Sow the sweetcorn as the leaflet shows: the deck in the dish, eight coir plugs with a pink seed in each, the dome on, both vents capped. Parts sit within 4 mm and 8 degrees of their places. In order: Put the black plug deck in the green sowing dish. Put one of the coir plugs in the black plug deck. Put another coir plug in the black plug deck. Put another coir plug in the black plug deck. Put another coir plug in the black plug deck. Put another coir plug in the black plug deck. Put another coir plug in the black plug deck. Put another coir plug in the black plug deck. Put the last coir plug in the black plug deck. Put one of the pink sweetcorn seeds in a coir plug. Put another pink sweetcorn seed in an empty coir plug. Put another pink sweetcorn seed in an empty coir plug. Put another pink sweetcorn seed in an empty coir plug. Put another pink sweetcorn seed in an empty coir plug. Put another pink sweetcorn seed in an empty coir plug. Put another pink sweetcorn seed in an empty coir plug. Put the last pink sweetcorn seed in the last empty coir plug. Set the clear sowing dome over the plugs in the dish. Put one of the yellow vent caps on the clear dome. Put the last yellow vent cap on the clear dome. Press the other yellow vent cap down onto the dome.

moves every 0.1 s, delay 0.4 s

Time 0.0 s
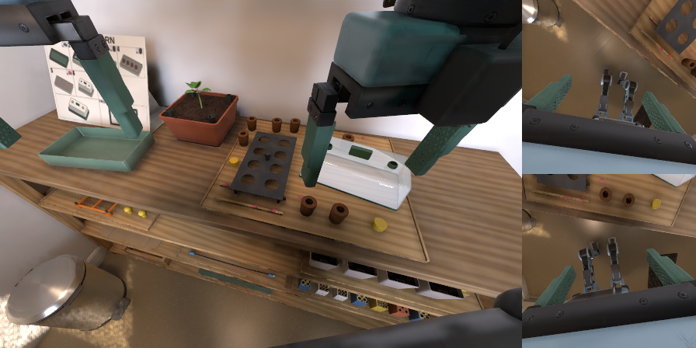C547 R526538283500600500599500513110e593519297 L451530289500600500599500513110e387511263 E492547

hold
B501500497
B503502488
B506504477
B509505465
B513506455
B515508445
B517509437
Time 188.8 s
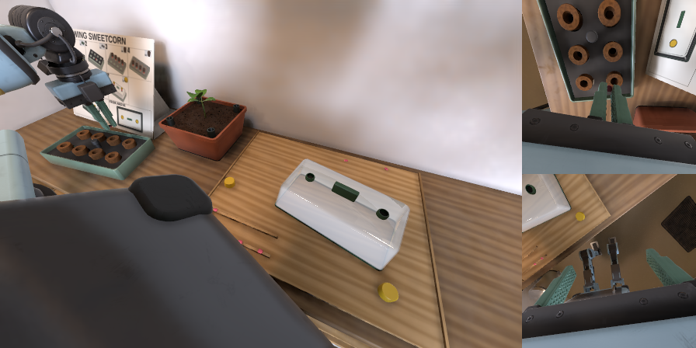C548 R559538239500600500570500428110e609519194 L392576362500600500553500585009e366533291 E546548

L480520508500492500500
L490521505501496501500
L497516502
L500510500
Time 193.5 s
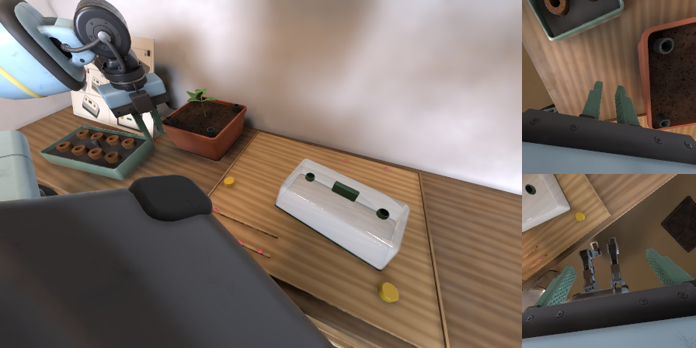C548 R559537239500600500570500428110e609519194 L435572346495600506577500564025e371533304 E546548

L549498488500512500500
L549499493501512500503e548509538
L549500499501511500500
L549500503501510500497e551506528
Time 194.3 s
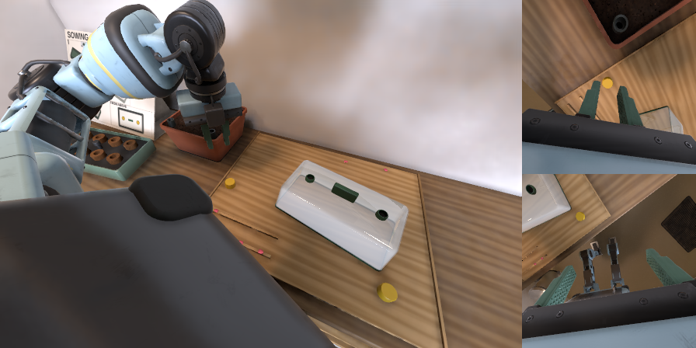C548 R559539240500600500570500428110e610519194 L477571337496599510594500534028e403542336 E546548

L548499512502509500500e540484507
L549498511501509499500
L549501510501509499500
L549501510501509499500e543496500
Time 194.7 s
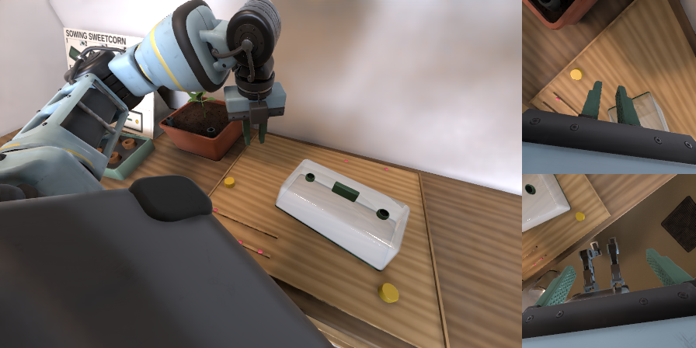C548 R559537239500600500570500428110e609518194 L497571340497599512598501521023e424538344 E546548

L548502511501509500500
L549502511501509499500
L550504510501509499500
L550503509502509499500
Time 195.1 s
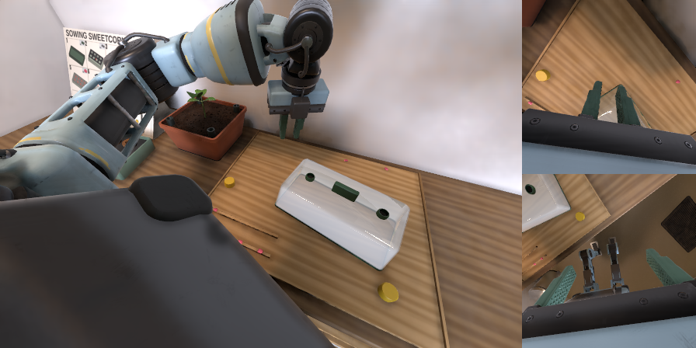C548 R559538239500600500570500428110e609519194 L519571345499599514600500507023e443535346 E546548

L548503509502509499500
L546503510501509499500
L544507511501508499500
L535517508501506499500
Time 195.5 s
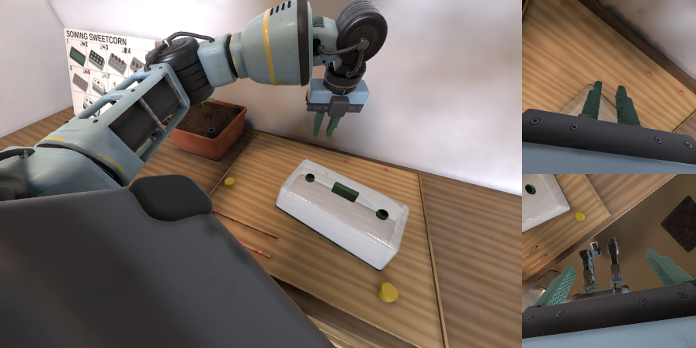C548 R559538240500600500570500428110e610519194 L543572350501599516600500492023e467534343 E546548

L524528506501504499500
L511534504
L503534502
L499529501
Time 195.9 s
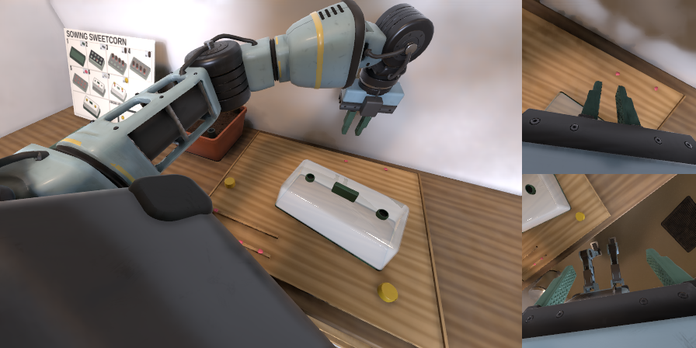C548 R559538240500600500570500428110e610519194 L560575353503599517598500482023e481534338 E546548

L499525501500501500500
L500518501
L500510501
L500504500
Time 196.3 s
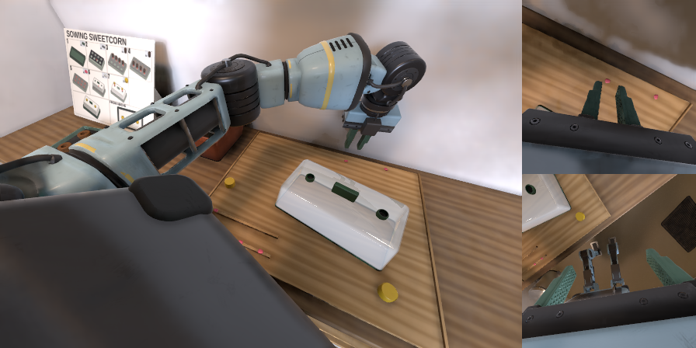C548 R559538240500600500570500428110e610519194 L564588354504598517598500479023e486540335 E546548

hold
L500500500
hold
hold
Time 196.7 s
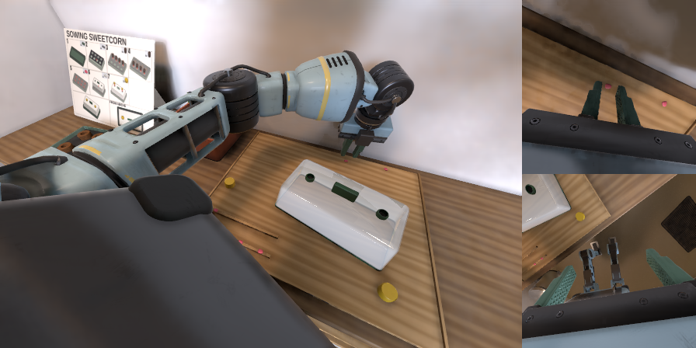C548 R559538240500600500570500428110e610519194 L564595354504598517598500479023e486544336 E546548

L500502501
L501505501
L501506501
L500505501
L500504501
L500504500
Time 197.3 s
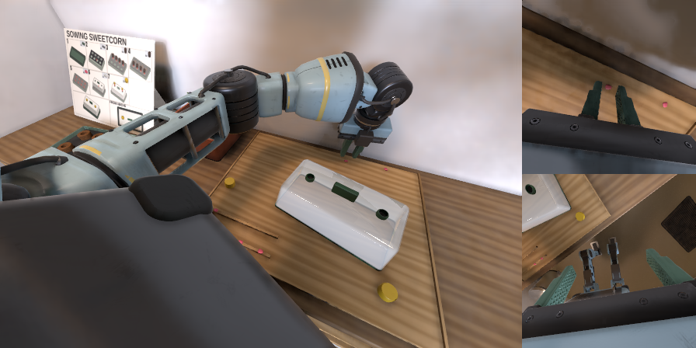C548 R559538240500600500570500428110e610519194 L564596355504598517598500479023e486544336 E546548

L500505500
L500506500
L500506501
L501505500
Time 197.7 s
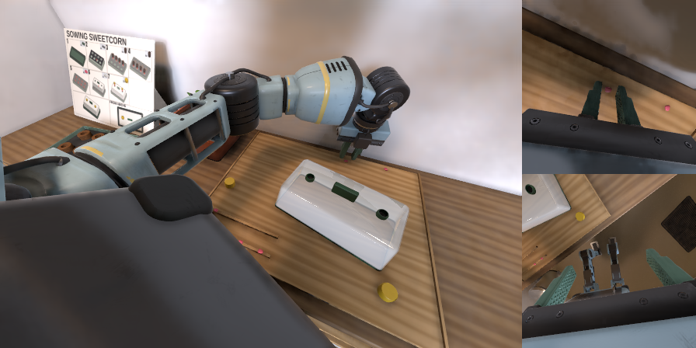C548 R559538240500600500570500428110e610519194 L564597355504598517598500479023e486545335 E546548

L501504500
L500504500
hold
L500500500
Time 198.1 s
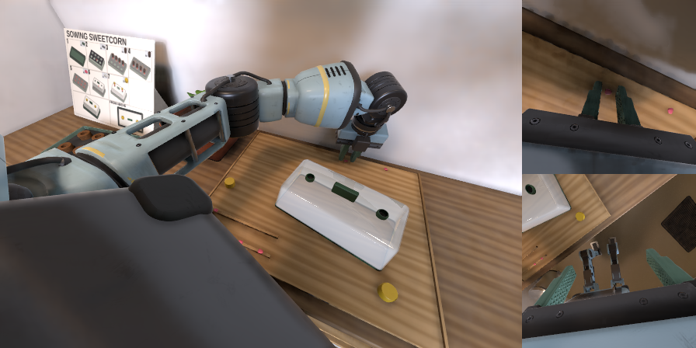C548 R559538240500600500570500428110e610519194 L564600355504598517598500479023e486546335 E546548

hold
hold
hold
hold
hold
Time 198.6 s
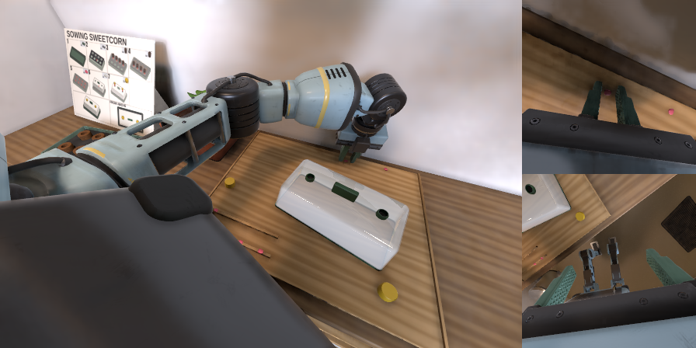C548 R559538240500600500570500428110e610519194 L565600355504598517598500479023e486547335 E546548

L500500500500500500497
hold
L500500500500500500497
hold
L500500500500500500497
hold
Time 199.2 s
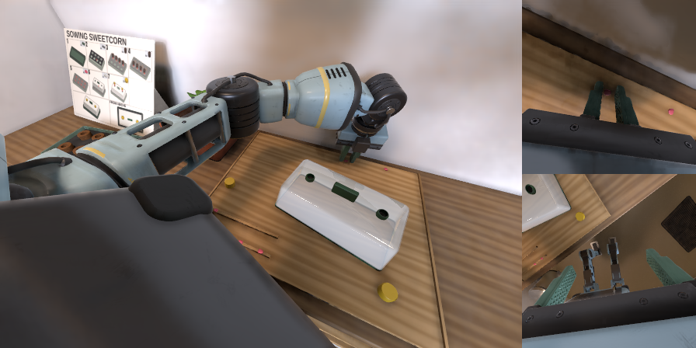C548 R559538240500600500570500428110e610519194 L565600355504598517598500479020e486547335 E546548

L500500500500500500497
hold
L500500500500500500497
hold
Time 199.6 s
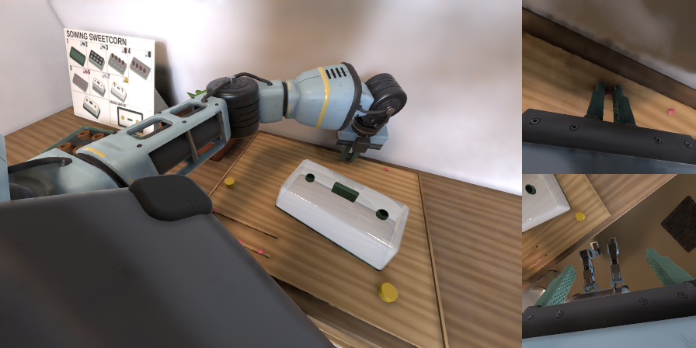C548 R559538240500600500570500428110e610519194 L565600355504598517598500479014e486547335 E546548

hold
hold
hold
hold
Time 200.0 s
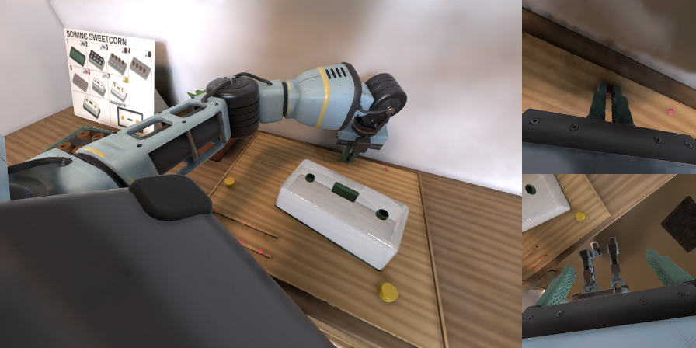C548 R559538240500600500570500428110e610519194 L565600355504598517598500479010e486546335 E546548

L500496500
L500492500
L500484499
L500478499
L500470500
L499465501
L497461500
L492461498500499500500
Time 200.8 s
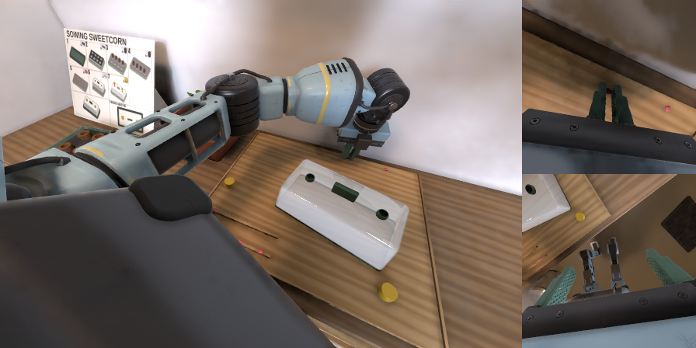C548 R559538240500600500570500428110e610519194 L564597355504598517598500479010e486545335 E546548

L479469496
L464479494500498500500
L455489492500497500500
L452496489
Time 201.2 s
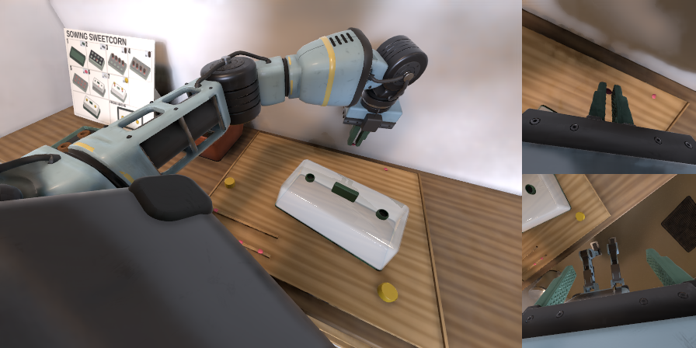C548 R559538240500600500570500428110e610519194 L564582355504598517598500479010e486538335 E546548

L450499488500498501500
L449499489499497501500
L449500489499497501500
L450500490
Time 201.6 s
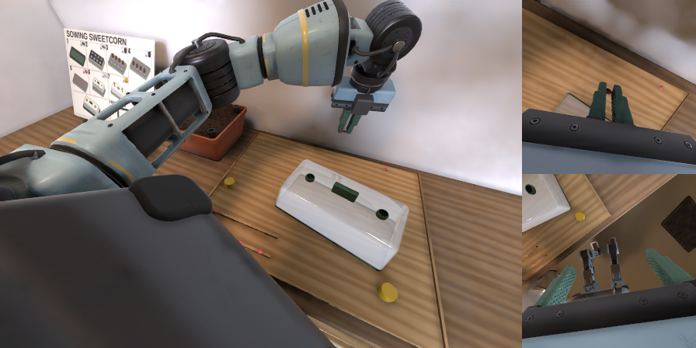C548 R559538240500600500570500428110e610519194 L548572352504598518598499482010e468534343 E546548

L450500490499498500500
L449501490499497500500
L449501489499497501500
L450501490500497501500e453499493
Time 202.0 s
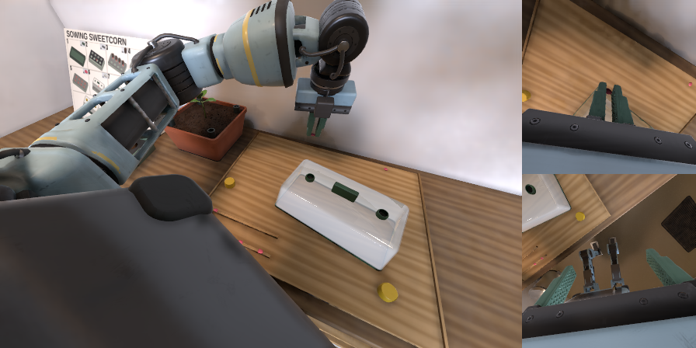C548 R559538240500600500570500428110e610519194 L529571347503598518599500485010e453535346 E546548

L450499490500497501500
L449498489
L449499490499498500500
L449500491499497500500
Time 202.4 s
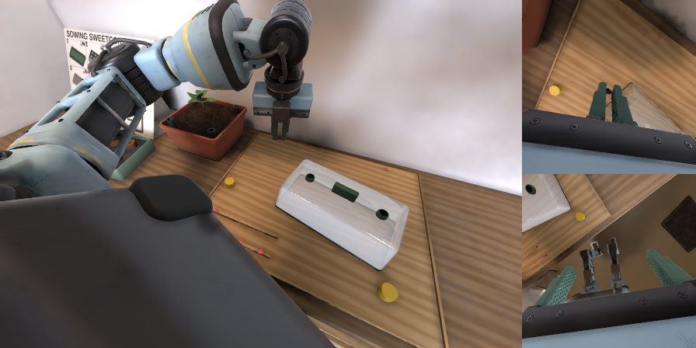C548 R559538240500600500570500428110e610519194 L507571343503598518599499488010e432537346 E546548

L449501495499497501500
L450502499499497501500
L451502504500496500500
L451502508500496500500
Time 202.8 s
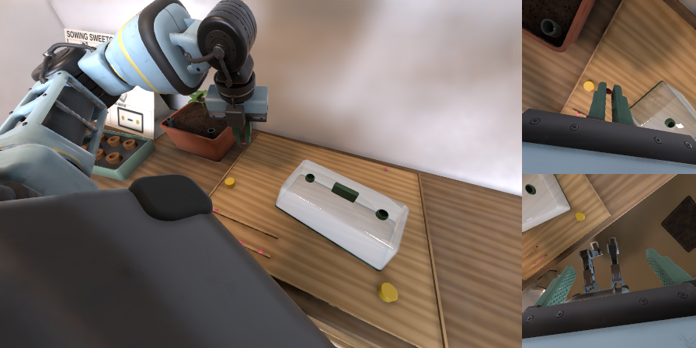C548 R559538240500600500570500428110e610520194 L486571339502598518600499492010e411537340 E546548

L452503514500496501500e462507463
L453503519500496501500
L454505521500496500500
L453506522500496500500
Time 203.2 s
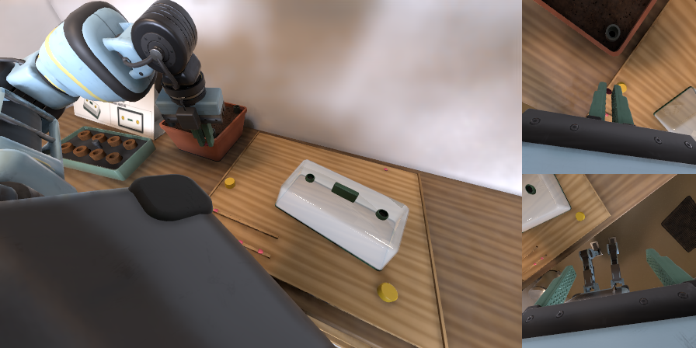C548 R559538240500600500570500428110e610520194 L462571339501598518600499498010e385540322 E546548

L452506521500496501500e480506468
L452504520500496501500
L453504520500496500500e487495472
L452505520500496500500
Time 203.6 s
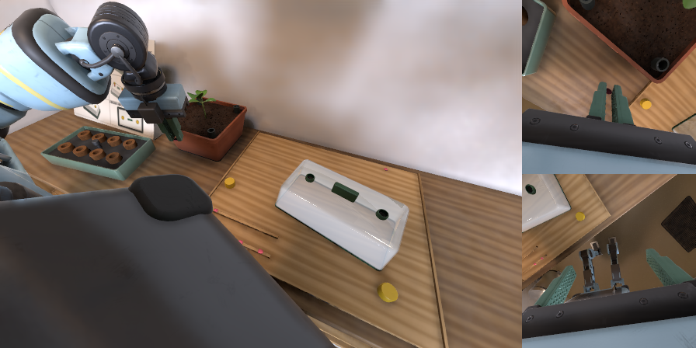C548 R559538240500600500570500428110e610519194 L444573345500598518600499503010e375542310 E546548

L453504519501496501500
L456505518501496500500e494501484
L462510516500497500500
L468515514500498501500
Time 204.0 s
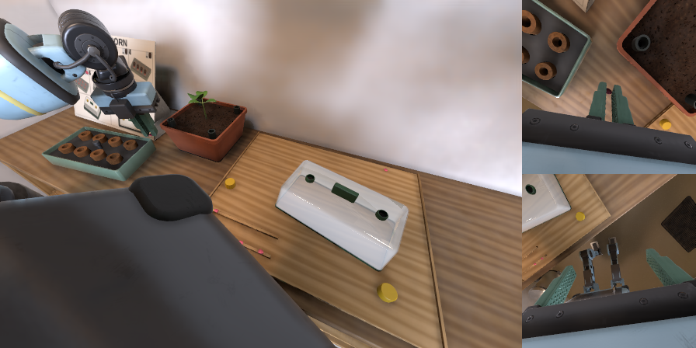C548 R559538240500600500570500428110e610520194 L423575354499599517600499508010e367542296 E546548

L480519509501498501500e498503494
L490521504
L497517501
L499512500500500500500
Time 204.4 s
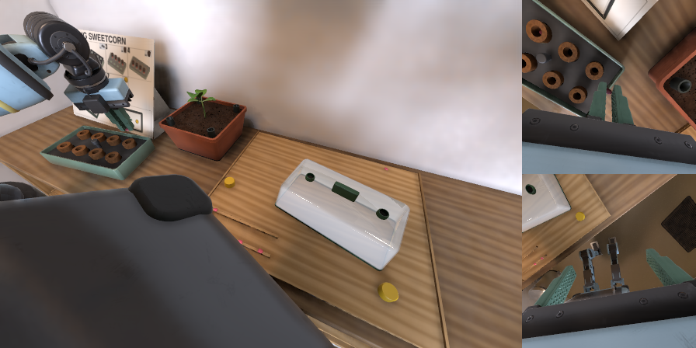C548 R559538239500600500570500428110e610519194 L404577362498599517599499514010e365541289 E546548

hold
hold
hold
hold
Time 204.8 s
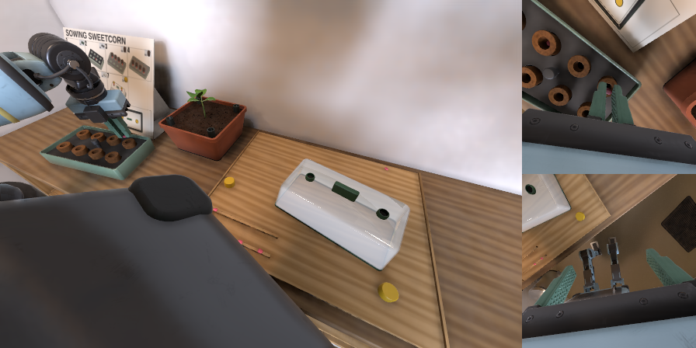C548 R559538239500600500570500428110e609519194 L398585364497598518599500516010e364541287 E546548

L500501500
L500502499
L500502499
L500502500
L500503500
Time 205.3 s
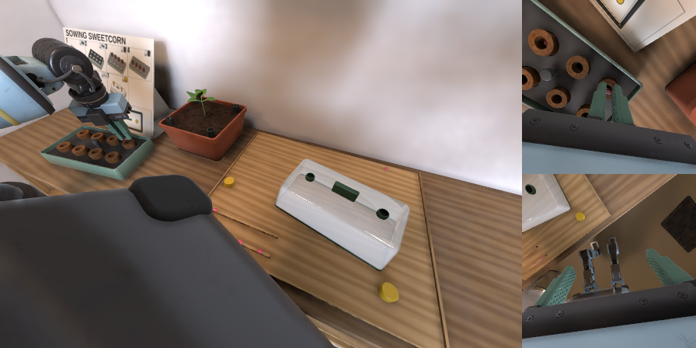C548 R559538239500600500570500428110e609519194 L398587364497598518599500515010e364541287 E546548

L500504499
L500503499
L500502500
hold
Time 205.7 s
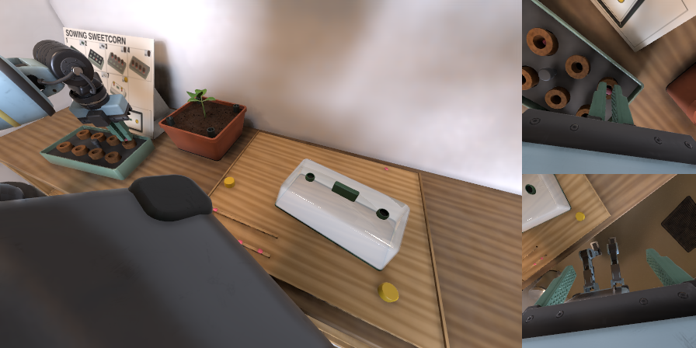C548 R559538239500600500570500428110e609519194 L398588364497598518599500515010e364541287 E546548

hold
hold
L500500500500500500508
hold
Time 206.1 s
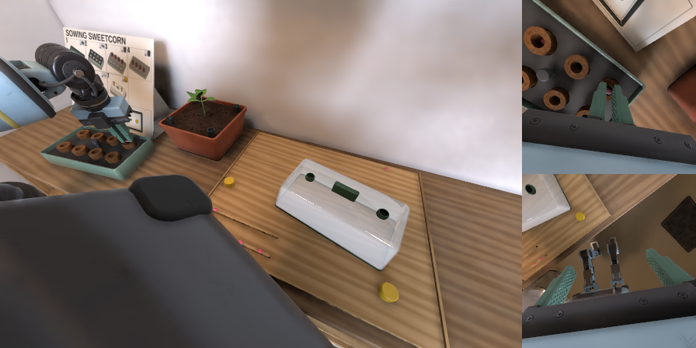C548 R559538239500600500570500428110e609519194 L398589364497598518599500515010e364541286 E546548

hold
hold
hold
hold
L500496500
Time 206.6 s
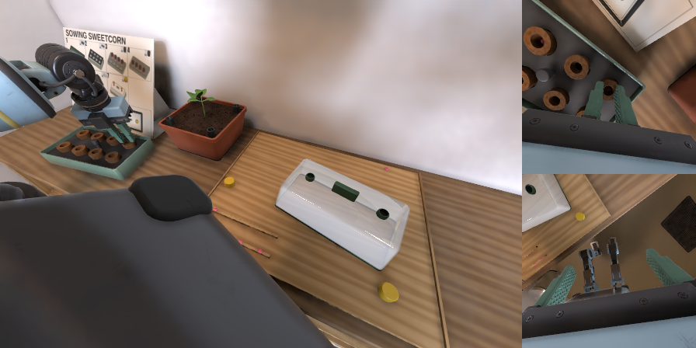C548 R559538239500600500570500428110e609519194 L398589364497598518599500515018e364541286 E546548

L500491499e500503501
L501486499
L502481498
L508476496500501500500
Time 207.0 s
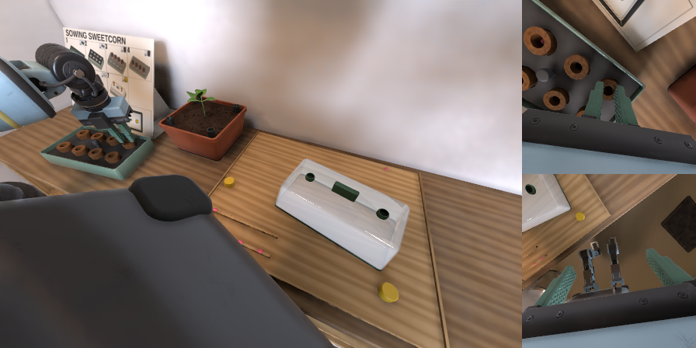C548 R559538239500600500570500428110e609519194 L398589364497598518599500515018e364541286 E546548

L517474493500502500500
L530482489500503500500e503500509
L539492485500505500504
L543496483500505500500
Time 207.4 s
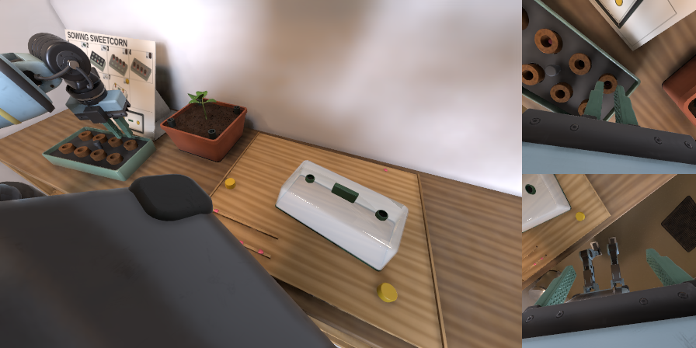C548 R559539240500600500570500428110e610520194 L399583364498598518599500515018e364543287 E546548

L544497481500505500500e506499516
L545498481500505500500
L546497482500505500500
L547497481500505500500e514500529
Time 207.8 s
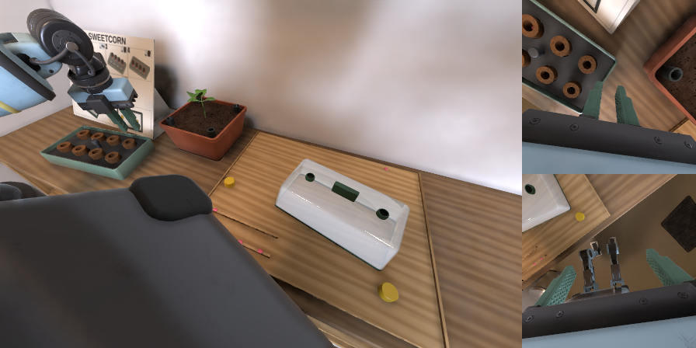C548 R559538239500600500570500428110e610519194 L412575358498598518600500509022e365541290 E546548

L546497480500506499500
L546497481500506499500
L545498481500505500500
L545497482500505500500
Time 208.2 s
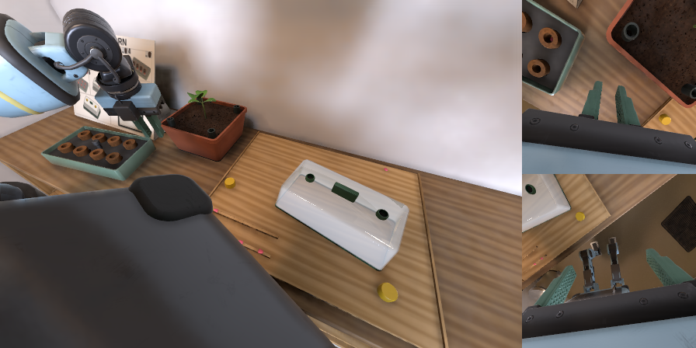C548 R559538240500600500570500428110e610519194 L432574350499598519600501502022e369540299 E546548

L545497484500505499500
L546497487500505499500
L547498491500505500500
L549499495500504500500
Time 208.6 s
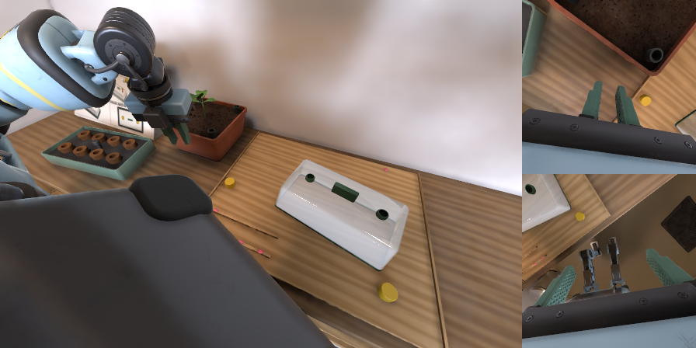C548 R559538240500600500570500428110e610519194 L452573342501598520600500494022e377540313 E546548

L549500498500504500500
L549500501500504500500e550497526
L549501503500503499500
L549500504500503499500
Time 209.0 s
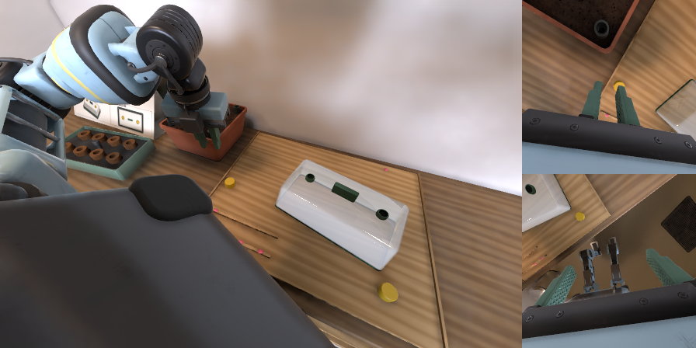C548 R559538240500600500570500428110e610519194 L472572337502598520599500487022e394539330 E546548

L549501504500503500500
L549501504501503500500
L549501504501504499500e546496506
L549500504500504499500e542488503
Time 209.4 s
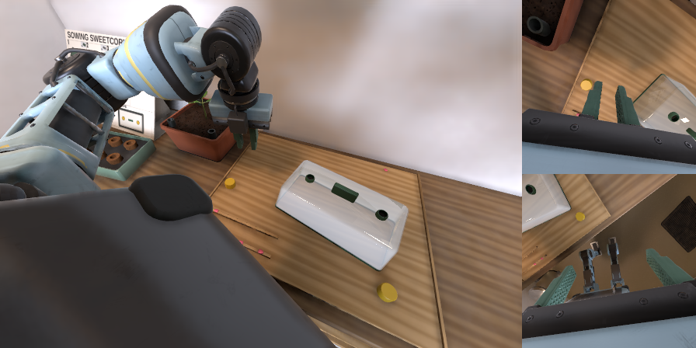C548 R559539240500600500570500428110e610520194 L493573337504598519598500482022e416539342 E546548

L549500505500503499500
L549499505501503499500
L550500505501504500500
L549501505501504500500
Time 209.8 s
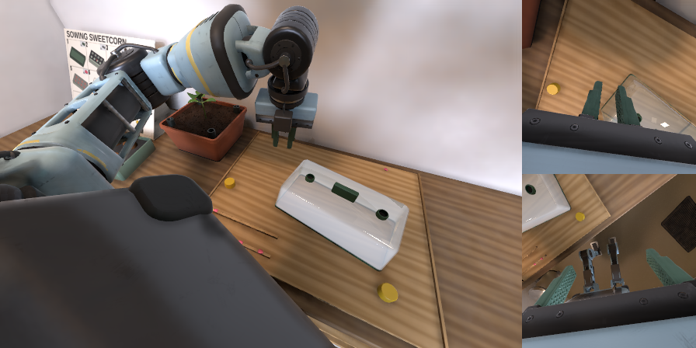C548 R559538239500600500570500428110e610519194 L515572339504598519597500477022e437538346 E546548

L548500505500503499500e541495490
L548499506500503499500
L549499506501503499500
L549501505501503499500
